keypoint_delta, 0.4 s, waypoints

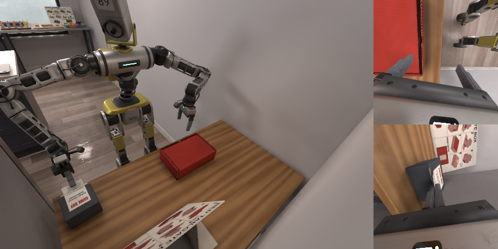R -425 683 420, 63 29 -72, 19 -96 -21, 0. L 31 612 802, -14 99 -7, -45 0 89, 108. Base. Camera 1567, 5 61 79, 100 -8 0

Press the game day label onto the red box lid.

R495482504501502501499510503 L500500499497500505501501497 B500500500
